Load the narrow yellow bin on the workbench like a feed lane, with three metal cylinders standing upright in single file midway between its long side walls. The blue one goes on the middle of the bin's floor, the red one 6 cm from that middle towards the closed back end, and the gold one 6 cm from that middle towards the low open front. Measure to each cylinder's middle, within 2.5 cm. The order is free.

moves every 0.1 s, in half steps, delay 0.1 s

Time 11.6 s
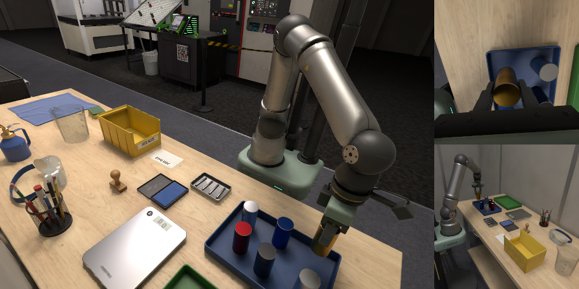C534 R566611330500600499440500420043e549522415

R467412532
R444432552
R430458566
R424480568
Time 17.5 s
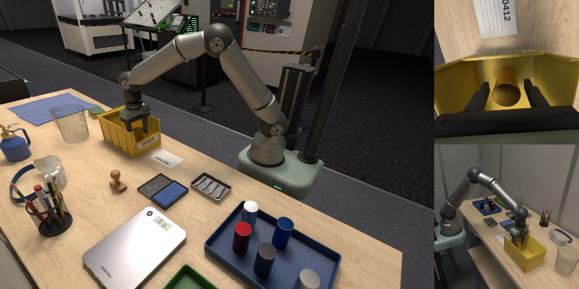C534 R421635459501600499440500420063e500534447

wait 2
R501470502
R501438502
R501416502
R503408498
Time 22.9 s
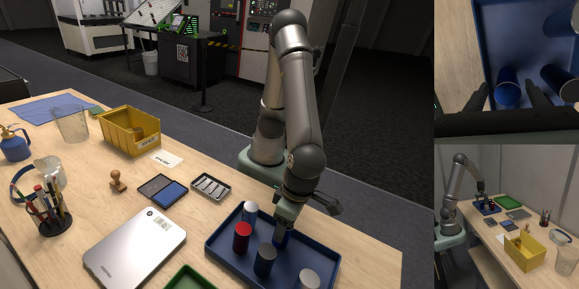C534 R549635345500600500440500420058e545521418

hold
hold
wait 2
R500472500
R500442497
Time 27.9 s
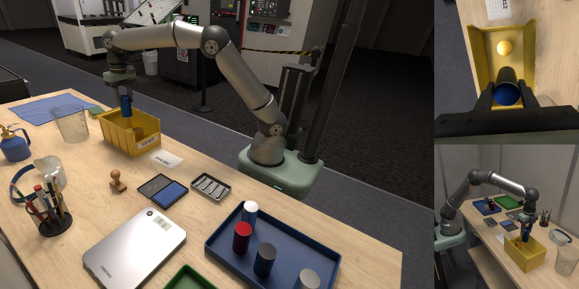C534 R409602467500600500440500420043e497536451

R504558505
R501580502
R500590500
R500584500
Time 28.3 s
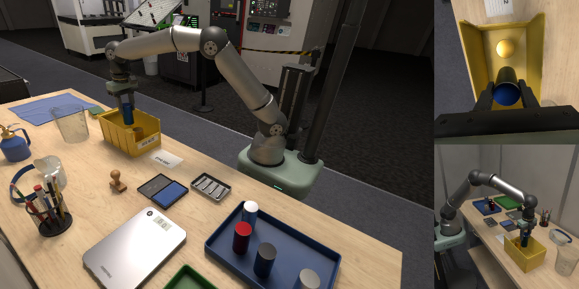C534 R409617468500600500440500420043e495538450

R500572500
R500558497
R499542498
R500526500
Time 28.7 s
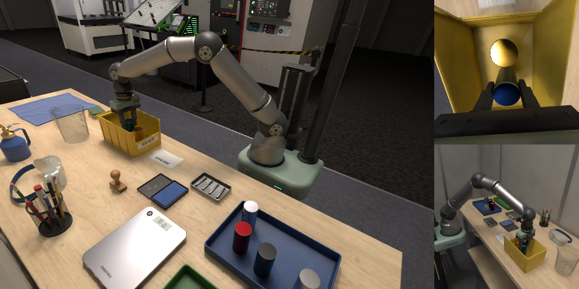C534 R409632468500600499440500420043e491542450

R500514500
R500506500
hold
hold
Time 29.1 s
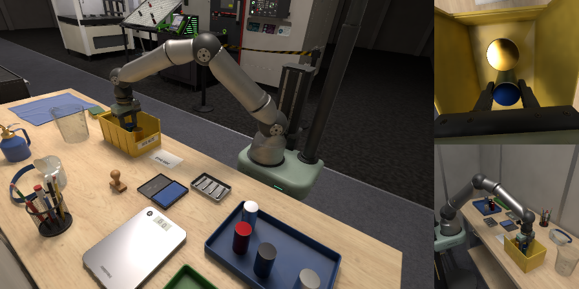C534 R409635468500600500440500420043e490542450

R500498500
hold
hold
hold
R500500500500500500520
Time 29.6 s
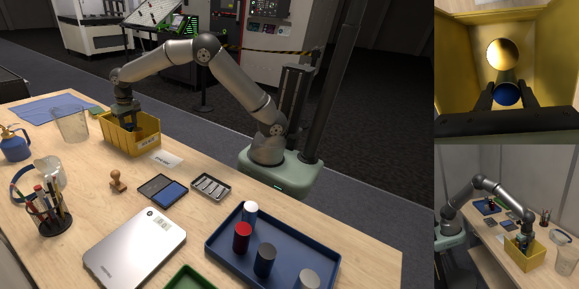C534 R409635468500600500440500420043e491542450

hold
hold
hold
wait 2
R501472502
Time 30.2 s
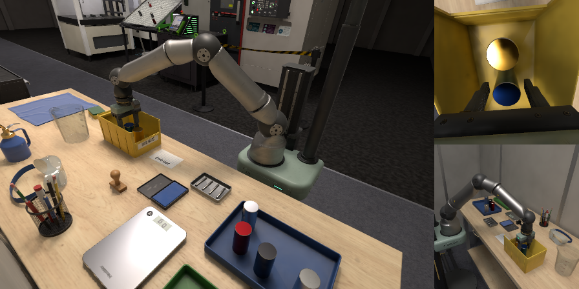C534 R409635468500600500440500420063e491542450

R502440503
R501416502
R503410498
R520416477
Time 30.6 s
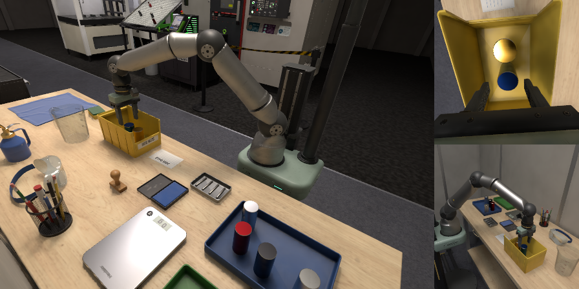C534 R409618468500600500440500420063e495538450

R540434450
R553460432500502500500
R561482426500504500505
R567494424
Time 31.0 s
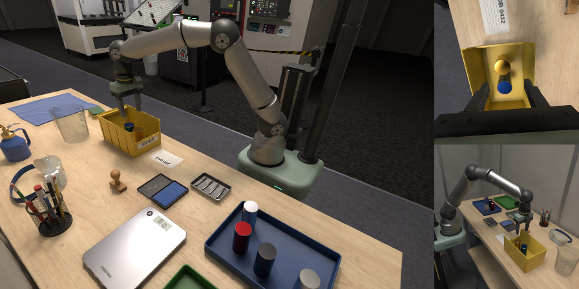C534 R420608454500600500439499421068e508528445

R570498421499502498500
R571500423500504497500
R570502424502504499500
R570500421500504500500
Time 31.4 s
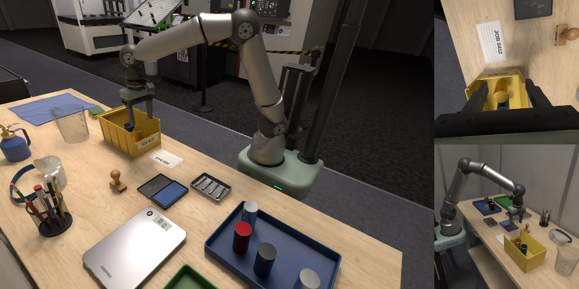C534 R436608437500600500437500422068e522522442

R569498419499506498504
R569498419499506498500
R567500421500504500500
R568498422500504500500
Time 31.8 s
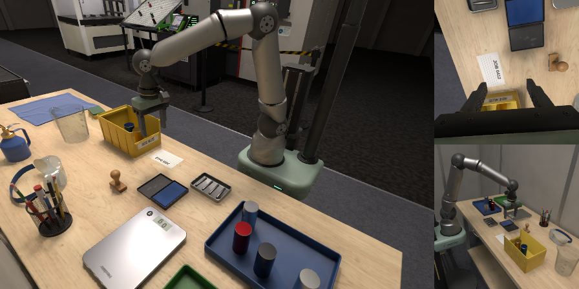C534 R451608419500600500434500425072e534518441

R569498419499506498500
R569500419499506498500
R569502419500504500500
R567502421500504500500
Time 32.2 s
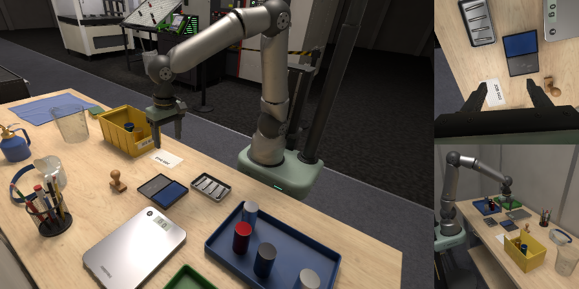C534 R467608401500600500431500428072e541516441

R567498421499506498500
R567498421499506498500
R569500419500504500500
R569502419500504500500
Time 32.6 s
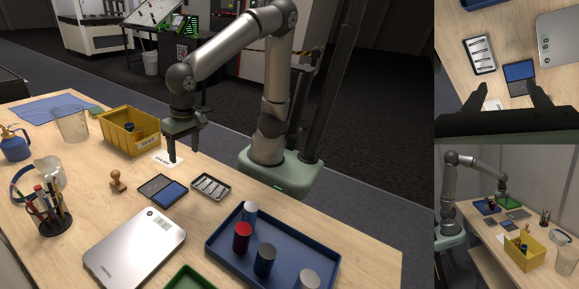C534 R482608384500600500428500431072e545516440

R567502421499504498500
R567500421499504498500
R567498421500504500500
R568498422500504500500
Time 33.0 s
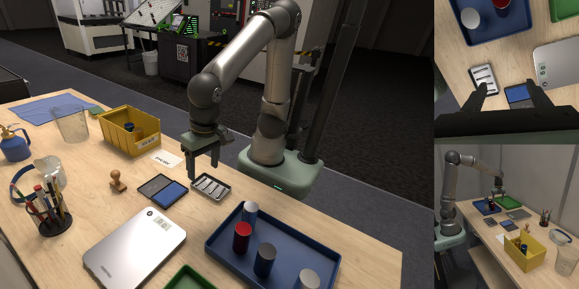C534 R497608366500600500426500433072e546516435

R570498424499504498500
R568502422
R567512424500502500500
R562528433
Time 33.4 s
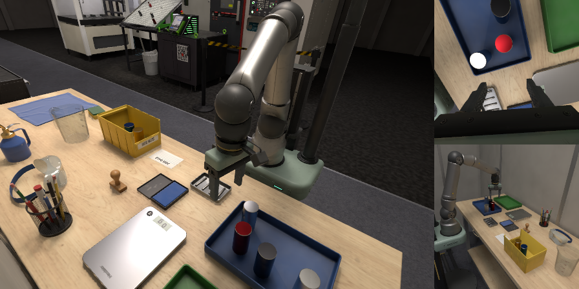C534 R513609349500600500424500435072e546518427

R550540444
R533546461
R516544482
R506526495
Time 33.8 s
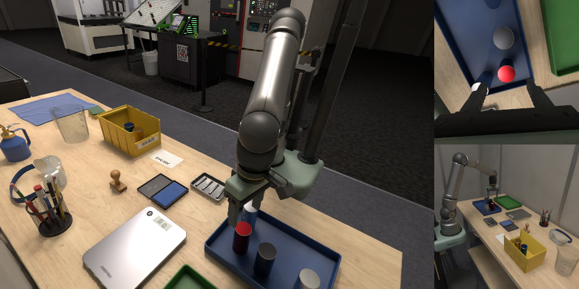C534 R520618340500600500424500435072e545521419

hold
hold
hold
R500526500500500500496
R500550500500500500493
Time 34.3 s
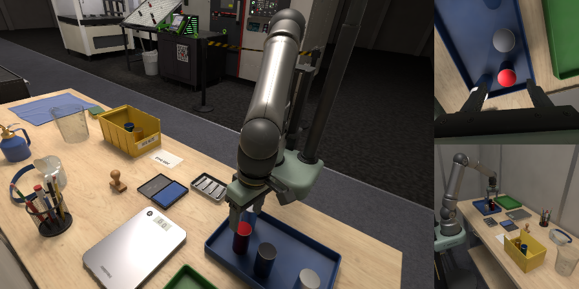C534 R521619340500600500424500435071e544521418

R499558498
R499552498
R500544500
R500530500e487506490
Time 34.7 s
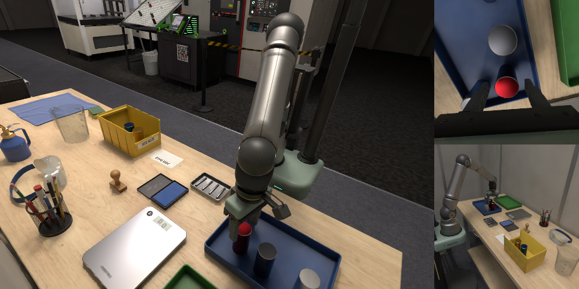C534 R521632340500600500424500435065e542524413

R500516500
R500506500500500500503
R500500500
R498498501500500500460
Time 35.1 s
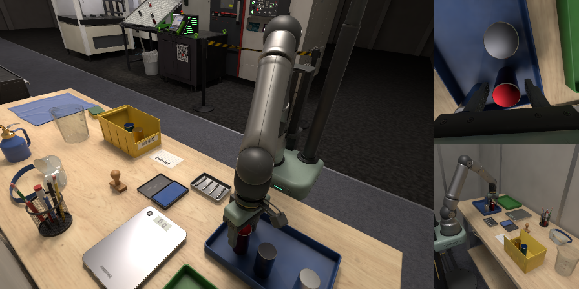C534 R521635340500600500424500435068e541524412

hold
hold
hold
hold
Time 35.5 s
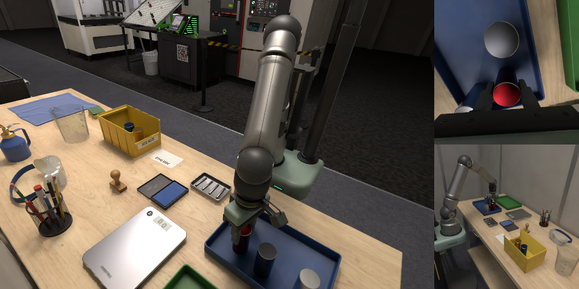C534 R521635340500600500424500435043e541524412

hold
R500472500
R500440500
R500412500
R498398501
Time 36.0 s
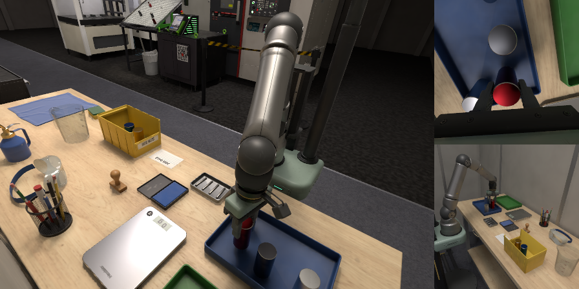C534 R521623340500600500424500435043e543522417

R495392507
R487396516
R467414536
R448436557
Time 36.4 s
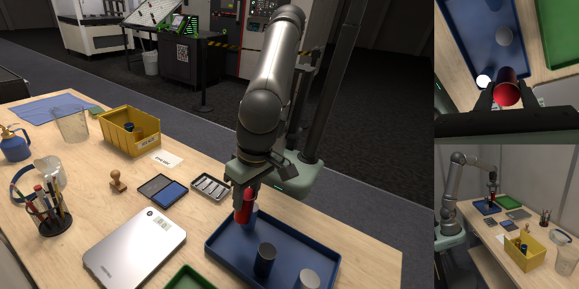C534 R517602344500600500424500435043e546518427

R437460571500498500500
R430480579500496500500
R428490580
R428494580500498500500
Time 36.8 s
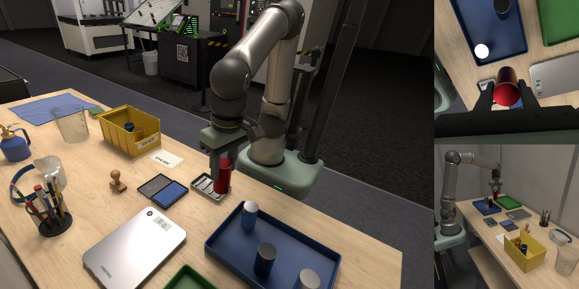C534 R502596361501600499425500434043e548516436

R430498579500496500500
R428500580500496500500
R427500581501496502500
R425498583501496502500
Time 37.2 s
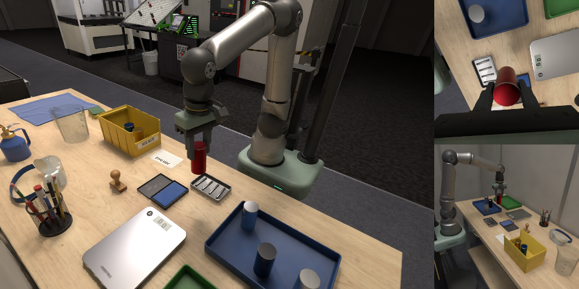C534 R486596379500600499427500431043e548515441

R427498584500494500500
R427500584500494500500
R424498581500496500500
R423496577500496500500
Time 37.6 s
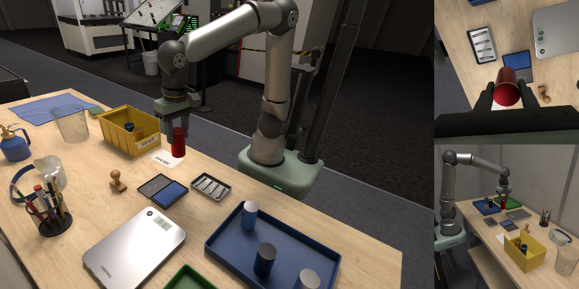C534 R469596398501600499430500429043e544515443

R424496578501494502500
R427496581501494502500
R428498583500496500500
R428498583500496500500
